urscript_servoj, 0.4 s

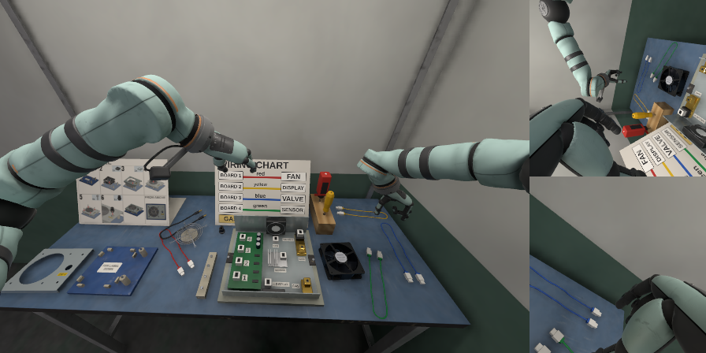R joints 108 55 -124 76 -116 107 -73, 531 -386 221, 0 -2 -100, -32 -95 2, 41, tips 13 2 105, 13 75 105, 5 36 63. L joints 83 60 -41 116 110 -82 -1, 465 74 427, 56 0 -83, 0 100 0, 33, tips 13 -8 105, 13 -71 105, 5 -36 62. Torso joints 296. Base. Camera 124 3 643, 82 3 -57, 3 -100 0
servoj([1.8804, 0.9625, -2.1728, 1.3221, -2.0238, 1.8686, -1.2721]) # right
rq_move(127) # right
set_thumb([0.013, 0.002, 0.105]) # right
set_index([0.013, 0.075, 0.105]) # right
set_middle([0.005, 0.036, 0.063]) # right
servoj([1.4437, 1.0414, -0.7176, 2.0288, 1.9180, -1.4234, -0.0161]) # left
rq_move(149) # left
set_thumb([0.013, -0.008, 0.105]) # left
set_index([0.013, -0.071, 0.105]) # left
set_middle([0.005, -0.036, 0.062]) # left
set_torso([0.296])
set_base([0.000, 0.000, 0.0000])

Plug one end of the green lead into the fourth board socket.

servoj([1.6762, 0.8934, -2.1201, 1.2567, -2.0353, 1.7156, -1.1231]) # right
rq_move(202) # right
set_thumb([0.014, 0.024, 0.103]) # right
set_index([0.014, 0.054, 0.104]) # right
set_middle([0.005, 0.036, 0.062]) # right
set_base([0.000, 0.000, 0.0006])
